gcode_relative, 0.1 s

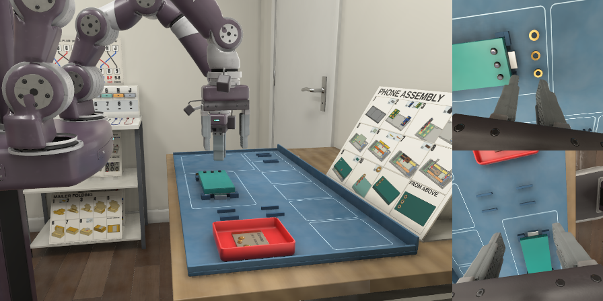R 413 -161 162, 1 0 -100, -100 1 -1, 70. L 443 99 73, 0 0 -100, 32 95 0, 27. Base. Camera 274 -927 324, 18 96 -22, 98 -18 -1

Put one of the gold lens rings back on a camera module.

T2 G91 G1 X1.3 Y5.4 Z-2.8 A0.0 B0.2 C4.2 S27.4
